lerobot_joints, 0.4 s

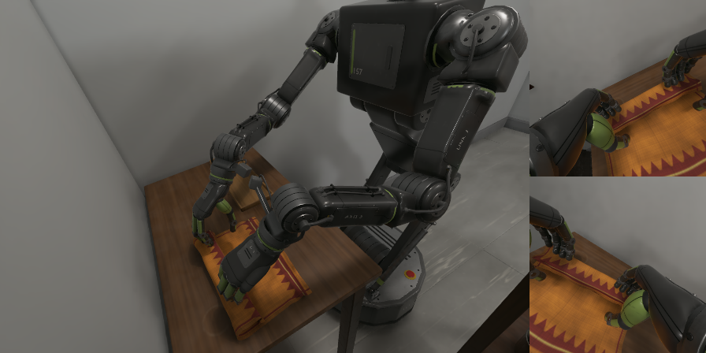R joints 52 0 -48 62 23 -63 42, 624 49 69, -2 23 -97, 99 10 0, 49, tips 15 14 124, 21 79 126, 5 77 125, -12 77 122, -28 83 110. L joints 35 12 -11 81 21 -74 16, 617 191 73, 0 -24 -97, -100 -4 1, 46, tips 15 -16 124, 21 -77 126, 4 -77 126, -12 -77 122, -27 -78 109. Torso joints 452. Base. Camera 652 504 549, -29 -75 -60, -88 45 -14
{"right_j1.pos": 51.7, "right_j2.pos": 0.4, "right_j3.pos": -48.2, "right_j4.pos": 62.1, "right_j5.pos": 23.5, "right_j6.pos": -62.6, "right_j7.pos": 42.4, "right_grip.pos": 51, "right_thumb_x.pos": 15.3, "right_thumb_y.pos": 13.7, "right_thumb_z.pos": 124.5, "right_index_x.pos": 21.3, "right_index_y.pos": 78.6, "right_index_z.pos": 125.5, "right_middle_x.pos": 4.5, "right_middle_y.pos": 76.9, "right_middle_z.pos": 125.5, "right_ring_x.pos": -12.5, "right_ring_y.pos": 77.3, "right_ring_z.pos": 121.6, "right_little_x.pos": -27.8, "right_little_y.pos": 83.0, "right_little_z.pos": 109.6, "left_j1.pos": 34.6, "left_j2.pos": 12.4, "left_j3.pos": -10.7, "left_j4.pos": 80.8, "left_j5.pos": 21.4, "left_j6.pos": -74.1, "left_j7.pos": 16.4, "left_grip.pos": 48, "left_thumb_x.pos": 15.3, "left_thumb_y.pos": -16.4, "left_thumb_z.pos": 124.5, "left_index_x.pos": 21.2, "left_index_y.pos": -77.5, "left_index_z.pos": 125.7, "left_middle_x.pos": 3.8, "left_middle_y.pos": -76.9, "left_middle_z.pos": 125.5, "left_ring_x.pos": -12.4, "left_ring_y.pos": -77.3, "left_ring_z.pos": 121.6, "left_little_x.pos": -26.9, "left_little_y.pos": -78.2, "left_little_z.pos": 109.0, "t1.pos": 451.8, "forward.pos": 0.0, "left.pos": 0.0, "turn_left.pos": 0.0}

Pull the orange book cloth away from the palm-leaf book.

{"right_j1.pos": 49.3, "right_j2.pos": 4.4, "right_j3.pos": -52.7, "right_j4.pos": 73.7, "right_j5.pos": 20.3, "right_j6.pos": -70.7, "right_j7.pos": 44.6, "right_grip.pos": 31, "right_thumb_x.pos": 15.3, "right_thumb_y.pos": 21.7, "right_thumb_z.pos": 124.3, "right_index_x.pos": 21.3, "right_index_y.pos": 67.5, "right_index_z.pos": 125.4, "right_middle_x.pos": 4.3, "right_middle_y.pos": 68.6, "right_middle_z.pos": 125.5, "right_ring_x.pos": -12.5, "right_ring_y.pos": 68.0, "right_ring_z.pos": 121.6, "right_little_x.pos": -28.0, "right_little_y.pos": 70.3, "right_little_z.pos": 109.4, "left_j1.pos": 29.7, "left_j2.pos": 15.7, "left_j3.pos": -12.6, "left_j4.pos": 90.5, "left_j5.pos": 19.8, "left_j6.pos": -78.6, "left_j7.pos": 15.1, "left_grip.pos": 31, "left_thumb_x.pos": 15.2, "left_thumb_y.pos": -24.6, "left_thumb_z.pos": 124.5, "left_index_x.pos": 21.2, "left_index_y.pos": -68.4, "left_index_z.pos": 125.7, "left_middle_x.pos": 3.8, "left_middle_y.pos": -67.6, "left_middle_z.pos": 125.6, "left_ring_x.pos": -12.4, "left_ring_y.pos": -68.0, "left_ring_z.pos": 121.6, "left_little_x.pos": -27.2, "left_little_y.pos": -71.0, "left_little_z.pos": 108.9, "t1.pos": 452.6, "forward.pos": 0.0, "left.pos": 0.0, "turn_left.pos": 0.0}
